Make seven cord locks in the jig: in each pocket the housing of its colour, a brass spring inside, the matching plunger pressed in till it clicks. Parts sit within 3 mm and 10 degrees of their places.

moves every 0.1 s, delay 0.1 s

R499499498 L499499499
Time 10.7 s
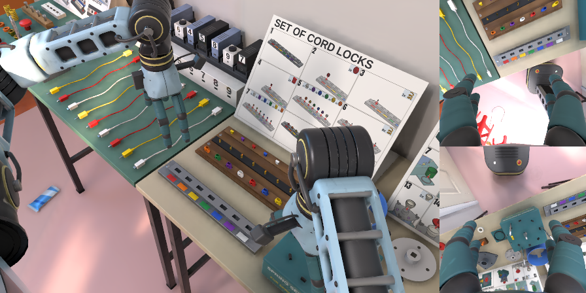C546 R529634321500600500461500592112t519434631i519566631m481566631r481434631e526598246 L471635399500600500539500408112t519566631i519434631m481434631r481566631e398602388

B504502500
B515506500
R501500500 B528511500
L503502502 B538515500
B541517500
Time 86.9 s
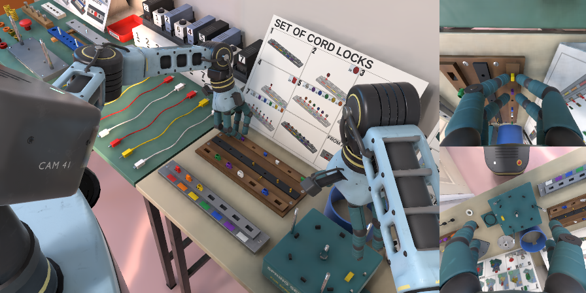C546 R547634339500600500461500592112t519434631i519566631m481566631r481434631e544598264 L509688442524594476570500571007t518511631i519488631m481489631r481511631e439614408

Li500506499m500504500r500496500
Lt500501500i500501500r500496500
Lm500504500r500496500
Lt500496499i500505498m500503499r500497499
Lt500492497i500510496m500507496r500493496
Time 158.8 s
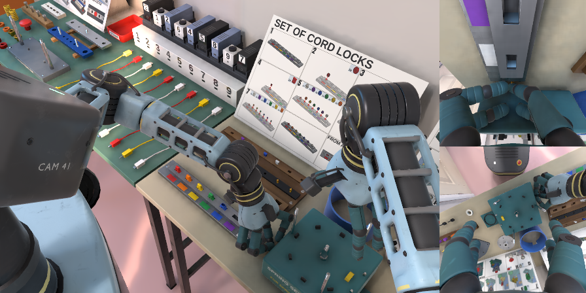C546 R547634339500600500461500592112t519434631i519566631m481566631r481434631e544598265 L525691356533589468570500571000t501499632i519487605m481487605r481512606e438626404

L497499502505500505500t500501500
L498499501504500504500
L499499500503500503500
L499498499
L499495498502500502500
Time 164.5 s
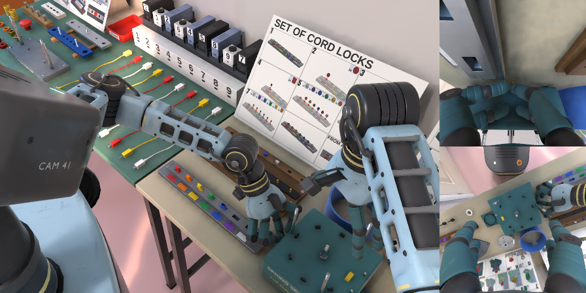C546 R547634339500600500461500592112t519434631i519566631m481566631r481434631e544598265 L531691360542581458570500571000t501499632i519487605m481487605r481512606e437627403

L498500503503500503500
L497499505504500504500
L497499505505500505500
L497499506505500504500t500501501
L497500505505500504500
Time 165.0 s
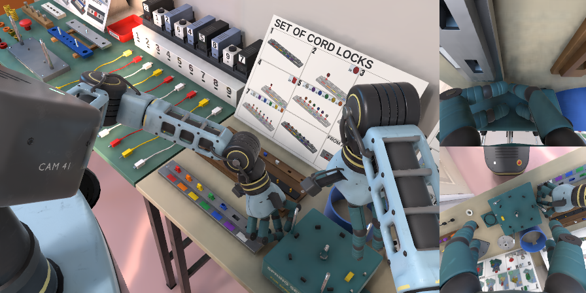C546 R547634339500600500461500592112t519434631i519566631m481566631r481434631e544598265 L530691362539584461570500571000t501499632i519487605m481487605r481512606e438626404

L497500505505500504500
L498499503
L499499501502500502500
hold
Lt500499499
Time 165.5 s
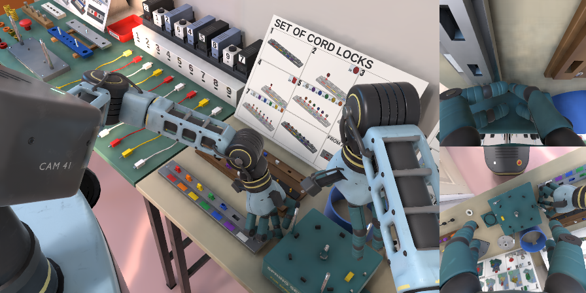C546 R547634339500600500461500592112t519434631i519566631m481566631r481434631e544598265 L529691364534588466570500571000t501500633i519487605m481487605r481512606e439626404

hold
hold
L499496499
L500493498
L501491496496500496500
L502492493493500493500
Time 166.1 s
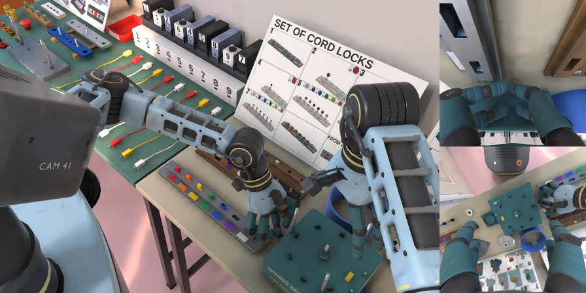C546 R547634339500600500461500592112t519434631i519566631m481566631r481434631e544598265 L530690364535587465570500571000t501499632i519487605m481487605r481512606e439625404

L502494494494500493500
hold
hold
hold
hold
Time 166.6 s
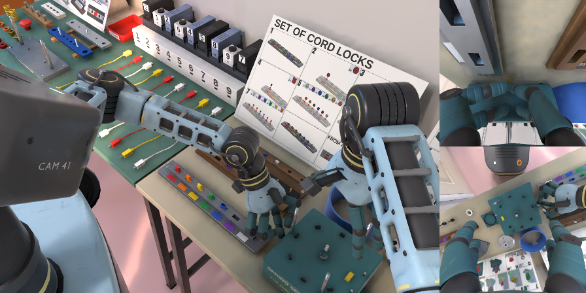C546 R547634339500600500461500592112t519434631i519566631m481566631r481434631e544598265 L530688363540583461570500571000t501499632i519487605m481487605r481512606e437625404

hold
L500501495497500497500
L501503492494500495500
L501505491494500495500
L501506493496500496500
L501506495
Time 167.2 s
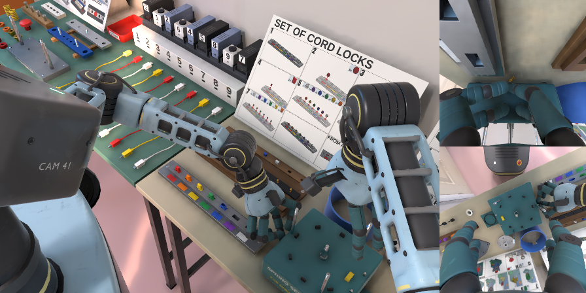C546 R547634339500600500461500592112t519434631i519566631m481566631r481434631e544598265 L531690361543579457570500571000t501499632i519487605m481487605r481512606e436626404

L500506497
L500505497t500501501
hold
L500501498t500502501
L500501499501500502500
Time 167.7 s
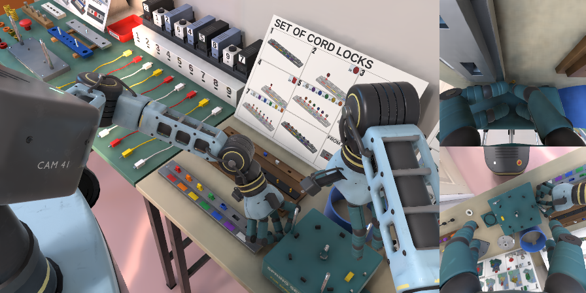C546 R547634339500600500461500592112t519434631i519566631m481566631r481434631e544598265 L531691360545578456570500571000t501498632i519487605m481487605r481512606e435627403

L500500501503500503500
L499500502505500504500t500503501
L498500504505500505500
L497500505506500505500
L498500505506500506500
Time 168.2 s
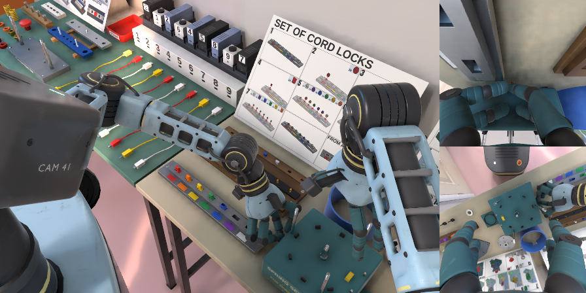C546 R547634339500600500461500592112t519434631i519566631m481566631r481434631e544598265 L531691361541582459571500571000t501499632i519487605m481487605r481512606e437627403

L498500504505500505500
L499500503504500504500
hold
hold
hold
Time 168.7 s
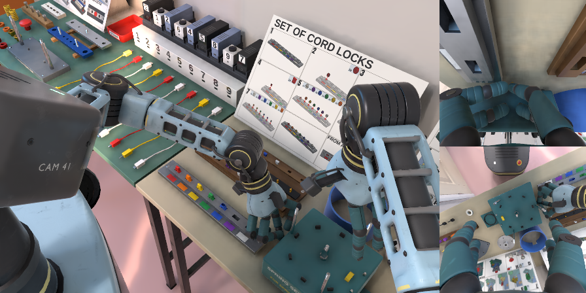C546 R547634339500600500461500592112t519434631i519566631m481566631r481434631e544598265 L530691363537586464571500571000t501500632i519487605m481487605r481512606e438626404

hold
L498500500
L498500501501500501500
L498499501
L499498501
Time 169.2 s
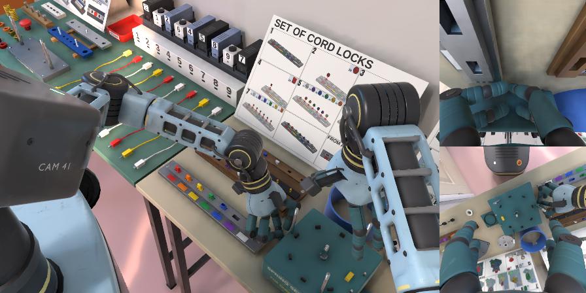C546 R547634339500600500461500592112t519434631i519566631m481566631r481434631e544598265 L530691363536586464571500571000t501500633i519487605m481487605r481512606e438626404

L499495499499500498500
L500492497496500496500
L501492493493500493500t500499500
L502494491492500492500
L502497492493500493500
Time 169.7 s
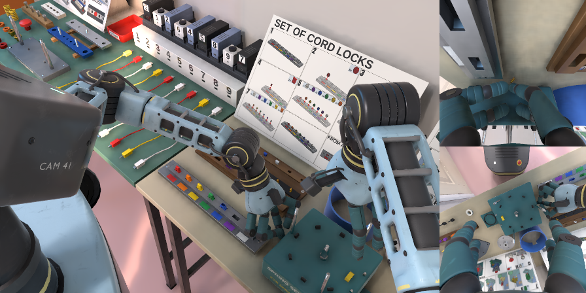C546 R547634339500600500461500592112t519434631i519566631m481566631r481434631e544598265 L530689362540583460571500571000t501501633i519487605m481487605r481512606e437625404

hold
hold
hold
hold
L501502497500500499500
L502506496499500499500
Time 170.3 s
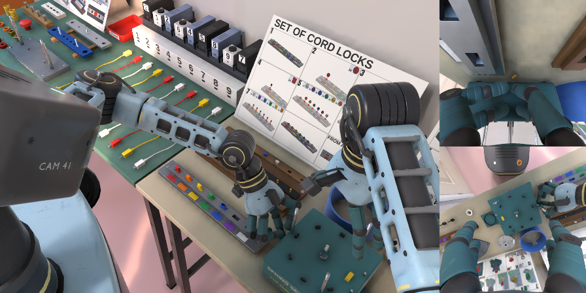C546 R547634339500600500461500592112t519434631i519566631m481566631r481434631e544598265 L531689361544579456571500571000t501500633i519487605m481487605r481512606e435626404

L502508496
L501507497
L501505497
L501503497t500501500
L500502498501500500500
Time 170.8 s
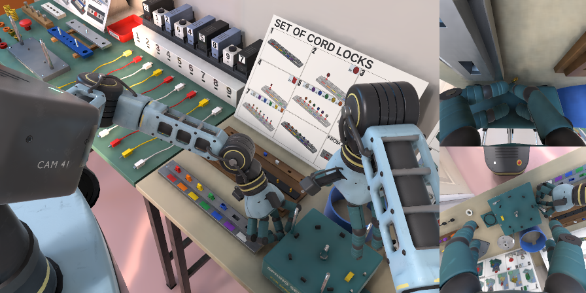C546 R547634339500600500461500592112t519434631i519566631m481566631r481434631e544598265 L531691361544578456570500571000t501499632i519487605m481487605r481512606e436627403

L500501499502500502500
L499501501503500503500
L498500504504500504500t500502501
L497500506505500505500t500503501
L496500507506500506500
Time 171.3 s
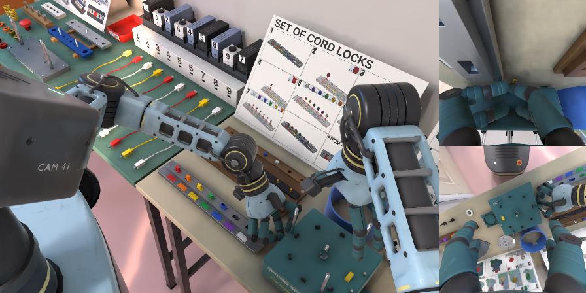C546 R547634339500600500461500592112t519434631i519566631m481566631r481434631e544598265 L531692361543580458570500571000t501498632i519487605m481487605r481512606e436627403

L496500507506500506500
L497500507507500506500
L497500507507500506500
L497500507507500506500
L497499507506500506500t499500500
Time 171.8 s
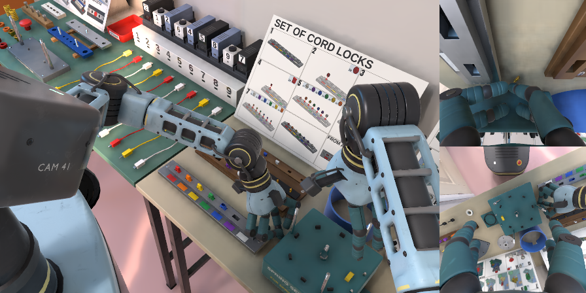C546 R547634339500600500461500592112t519434631i519566631m481566631r481434631e544598265 L530692365536586464571500571000t501500632i519487605m481487605r481512606e438626404

L496499507506500506500t500499500
L497499506506500506500
L497499505505500505500
L498498503
L499496502e503495502
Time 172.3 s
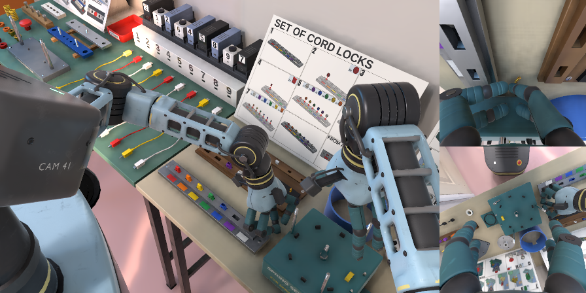C546 R547634339500600500461500592112t519434631i519566631m481566631r481434631e544598265 L529692368529591471571500571000t501499632i519487605m481487605r481512606e441626404

L499491499498500499500
L499488499496500496500
L499490498496500496500
L499494499
hold
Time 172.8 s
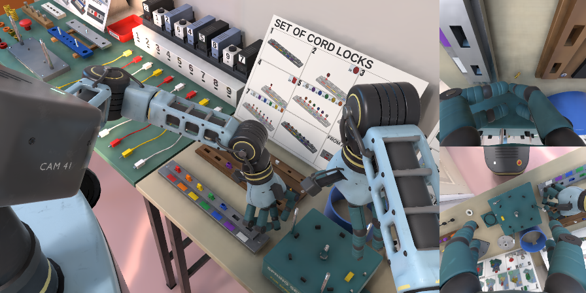C546 R547634339500600500461500592112t519434631i519566631m481566631r481434631e544598265 L528689368530590470570500571000t501500632i519487605m481487605r481512606e439623405

hold
hold
L498492501
L497486503501500500500
L497486505505500504500
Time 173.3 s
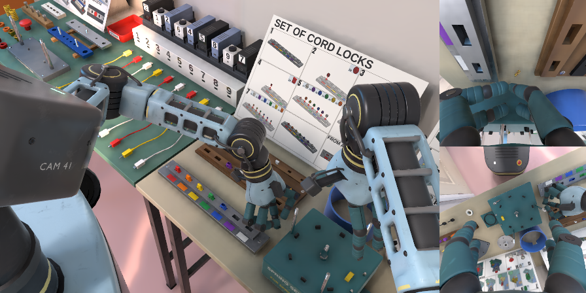C546 R547634339500600500461500592112t519434631i519566631m481566631r481434631e544598265 L528687368531590469570500571000t501500632i519487605m481487605r481512606e439623405

L497490505509500509500
L498494505512500512500
L498496505514500514500
L498496505514500514500
L498496505515500514500
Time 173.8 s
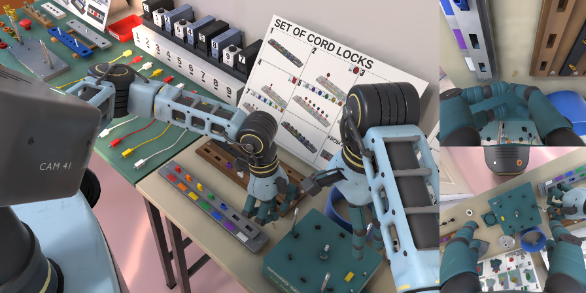C546 R547634339500600500461500592112t519434631i519566631m481566631r481434631e544598265 L527684371519596481571500571000t501500632i519487605m481487605r481512606e443622405

L498496505515500514500
L498497505514500513500
L499498503510500510500
L499498501
L499499500503500503500
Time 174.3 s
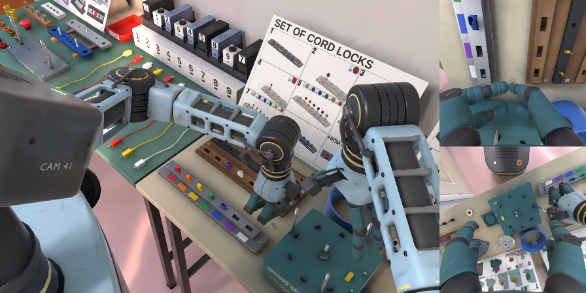C546 R547634339500600500461500592112t519434631i519566631m481566631r481434631e544598265 L526683374501600498571500571000t501500632i519487605m481487605r481512606e453623403

L499499499
hold
hold
Lt501503501i500498503m500498503r500502503
Lt505519505i500488515m500488515r500512515
Lt510541505i500468525m500468525r500532525
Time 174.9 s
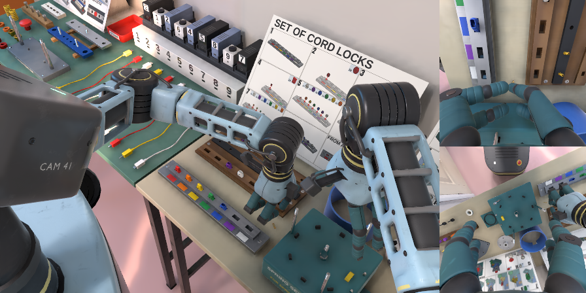C546 R547634339500600500461500592112t519434631i519566631m481566631r481434631e544598265 L526683374500600500571500571000t501500633i519487606m481487606r481513606e455624402

Lt514556499i500456523m500456523r500544522
Lt511546495i500461513m500461513r500539513
Lt507526495
Lt504514495
Li500492499m500492499r500508499
